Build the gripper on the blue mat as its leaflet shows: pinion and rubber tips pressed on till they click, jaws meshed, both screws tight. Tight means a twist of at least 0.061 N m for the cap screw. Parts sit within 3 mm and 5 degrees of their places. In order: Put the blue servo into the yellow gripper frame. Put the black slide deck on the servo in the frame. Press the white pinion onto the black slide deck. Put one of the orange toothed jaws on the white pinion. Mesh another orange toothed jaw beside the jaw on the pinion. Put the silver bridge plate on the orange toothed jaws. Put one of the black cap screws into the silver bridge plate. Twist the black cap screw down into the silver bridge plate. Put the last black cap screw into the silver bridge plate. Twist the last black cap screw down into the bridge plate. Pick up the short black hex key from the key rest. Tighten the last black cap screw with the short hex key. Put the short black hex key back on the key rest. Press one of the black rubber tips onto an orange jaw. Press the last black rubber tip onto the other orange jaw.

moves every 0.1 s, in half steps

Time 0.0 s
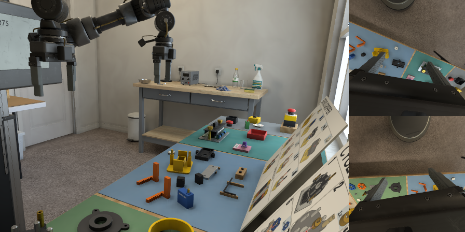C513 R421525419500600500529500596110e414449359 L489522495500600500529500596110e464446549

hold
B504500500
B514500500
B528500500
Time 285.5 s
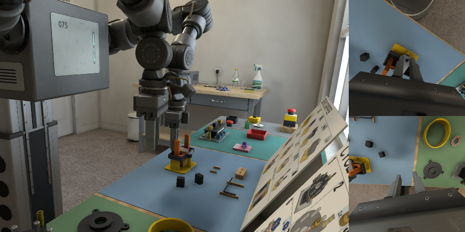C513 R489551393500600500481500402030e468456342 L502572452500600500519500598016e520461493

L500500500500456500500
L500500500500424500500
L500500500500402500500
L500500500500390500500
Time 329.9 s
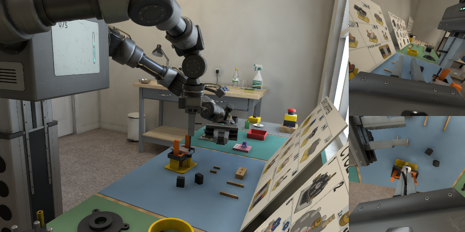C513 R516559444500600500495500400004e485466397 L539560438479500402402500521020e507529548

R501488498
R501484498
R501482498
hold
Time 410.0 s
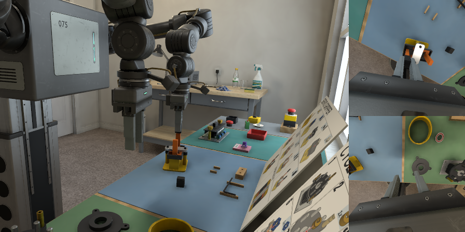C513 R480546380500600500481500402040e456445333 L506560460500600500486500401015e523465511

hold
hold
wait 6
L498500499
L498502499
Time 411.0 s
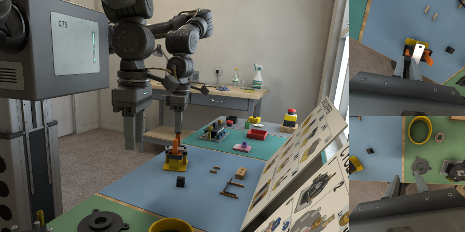C513 R480546381500600500481500402040e456445333 L506560459500600500486500401015e523465511

L500504500
L502504501
L502504501
hold
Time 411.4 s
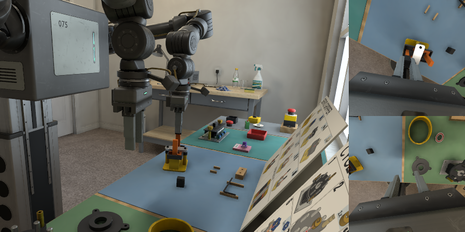C513 R480546381500600500481500402040e456445333 L506561460500600500486500401015e524466511

hold
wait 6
L500502500
L500504500
L500506500
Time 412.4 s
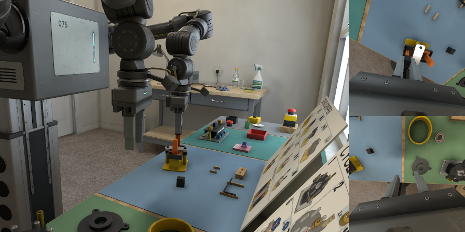C513 R480546381500600500481500402040e456445333 L506562460500600500486500401015e524466511

L497506501
L497506501
L498506499
L500508500
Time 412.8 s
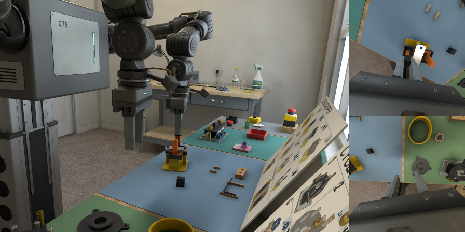C513 R480546380500600500481500402040e456445333 L506563460500600500486500401015e524467511

L500508500
L500508500
L500508500
L500510500
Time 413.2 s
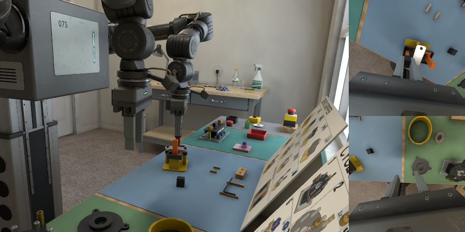C513 R480546380500600500481500402040e456445333 L506564459500600500486500401015e524468511

L500510500
L500508500
L500508500
hold
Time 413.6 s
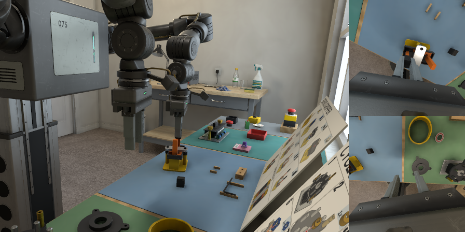C513 R480546381500600500481500402040e456445334 L506565459500600500486500401015e524469510

hold
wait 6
L498504499
L498506499
hold
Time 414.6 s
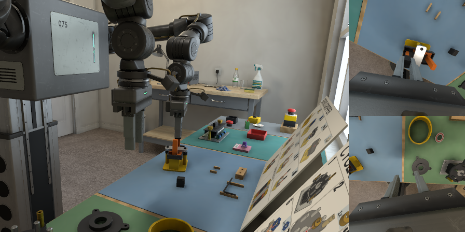C513 R480546381500600500481500402040e456445333 L506565459500600500486500401015e524469510

hold
L498506499
L500508500
hold
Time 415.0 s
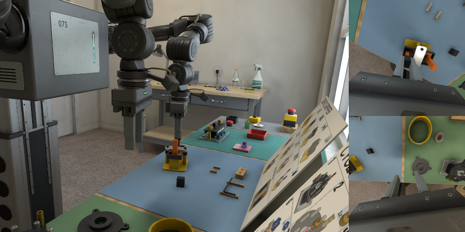C513 R480546381500600500481500402040e456445333 L506566459500600500486500401015e524470510

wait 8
L498504499
L500506500
L500508500
L500510500
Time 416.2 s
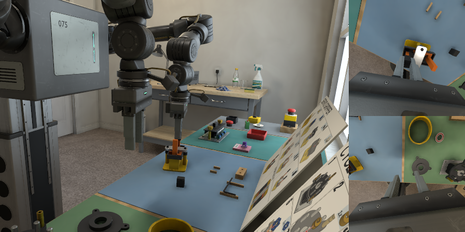C513 R480546381500600500481500402040e456445333 L506566459500600500486500401015e524470510

hold
L500510500
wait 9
L500512500
L499514502
L499516502
hold
hold
hold
hold
hold
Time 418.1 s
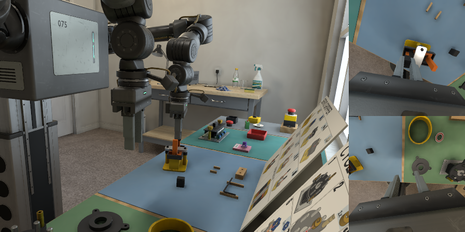C513 R479546381500600500480500402040e456445334 L506567459500600500486500401015e524470510

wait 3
L501512503
L500510500
L500506500
L500504500
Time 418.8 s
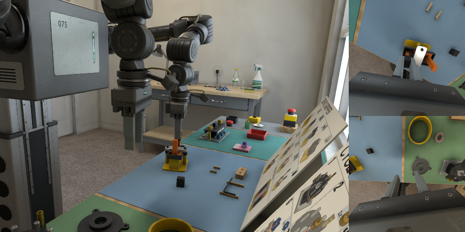C513 R480546381500600500481500402040e456445334 L506567459500600500486500401015e524470510

L499502502
L499500502
L500498500
L500496500
hold
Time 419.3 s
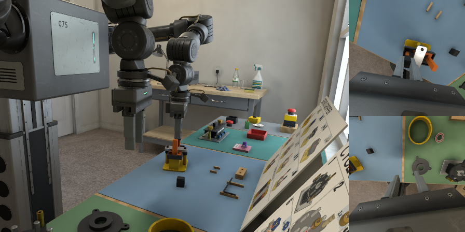C513 R480546381500600500480500402040e456445333 L506566459500600500486500401015e524470510

hold
hold
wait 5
L500498500
L500496500
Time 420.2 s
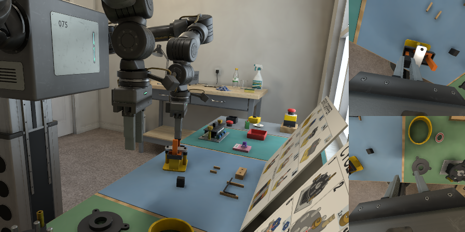C513 R480546380500600500481500402040e456445334 L506566459500600500486500401015e524470510

L500494500
L499492502
hold
hold
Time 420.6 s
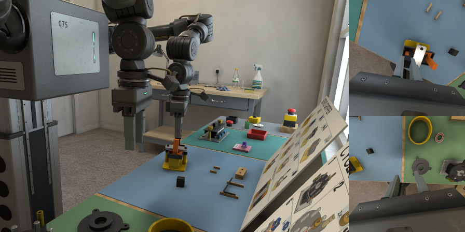C513 R480546380500600500481500402040e456445334 L506565460500600500486500401015e524469510

L500498500
hold
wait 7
L500498500501500498500
L500498500502500496500
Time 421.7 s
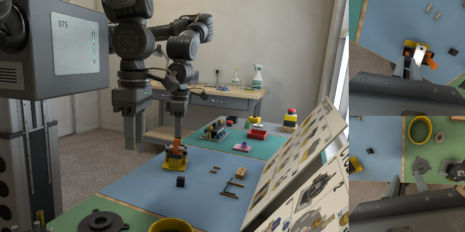C513 R480546381500600500481500402040e456445333 L506565460501600501486501401015e524469510

L500498500504500495500
L500498500504500495500
L498500499504500495500
L497500501
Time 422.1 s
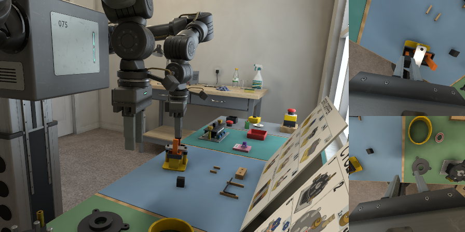C513 R480546380500600500480500402040e456445333 L506565459504600503486504401015e524468507

L497498501503500497500
L499498502503500497500
L500498500503500497500
hold
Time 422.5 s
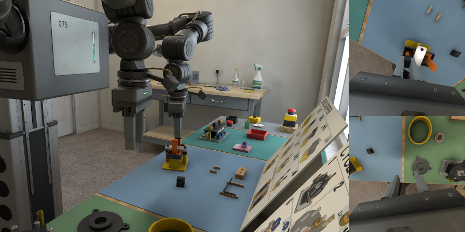C513 R480546380500600500480500402040e456445333 L506565460505600505486506401015e523468505

L500498500501500498500
hold
hold
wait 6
L499500502499502502500
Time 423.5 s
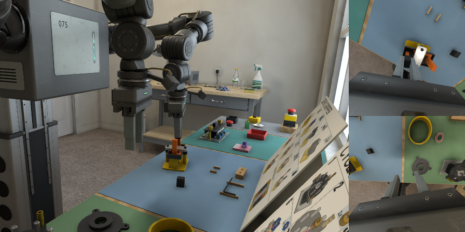C513 R480546380500600500480500402040e456445333 L506565460506600505486506401015e523468505

L501500503497502503500
L501502503496502505500
L502502501
L500502500497502503500
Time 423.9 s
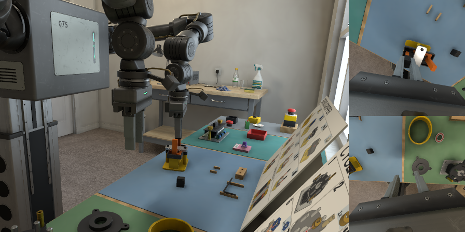C513 R480546381500600500481500402040e456445333 L506566460504600503485504401015e524469507

L500502500497502503500
L499504502496502505500
hold
L499502502497502503500
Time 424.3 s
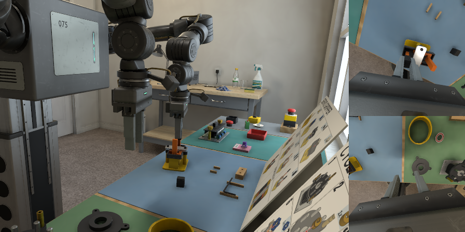C513 R480546381500600500481500402040e456445333 L506566460501600501484501401015e524470510

hold
L499502502499502502500
L497502501499500502500
L499504502
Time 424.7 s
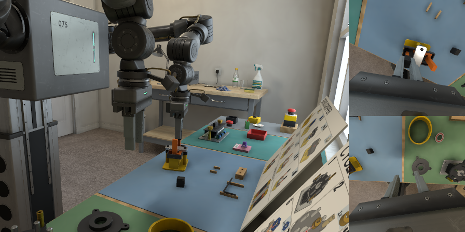C513 R480546380500600500480500402040e456445333 L506566460500600500483500401015e524470511

hold
L500506500
L500508500e500498496
hold
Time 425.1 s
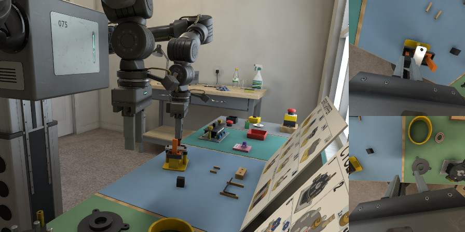C513 R480546381500600500480500402040e456445333 L506566460500600500483500401015e524470512

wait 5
L499508502
hold
hold
L499506502
L499504502
L500502500
L500502500500500500517
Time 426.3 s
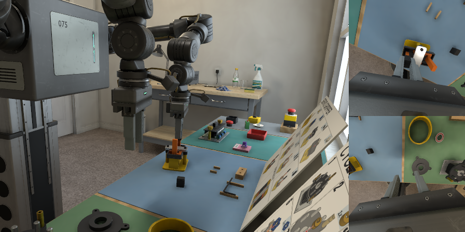C513 R480546380500600500480500402040e456445333 L506566460500600500483500401015e524469511

hold
hold
L500498500
hold
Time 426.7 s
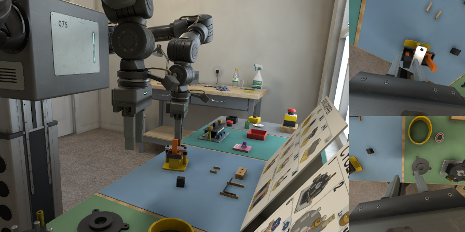C513 R480546381500600500481500402040e456445334 L506567460500600500483500401032e524470511

hold
hold
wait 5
L500488500
L502474501
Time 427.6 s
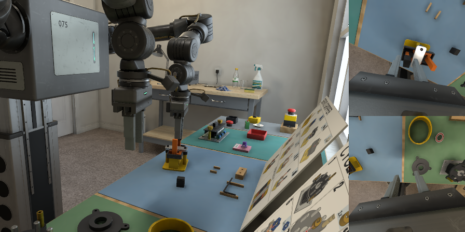C513 R480546381500600500480500402040e456445333 L506565460500600500483500401032e524469511

L502456496
L499450491
L504462469
L506482448
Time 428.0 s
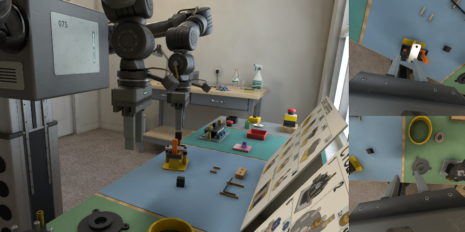C513 R480546381500600500481500402040e456445334 L507557455500600500483500401032e523463508

L511498433
L510502428
L512502429
L512500431500500500500
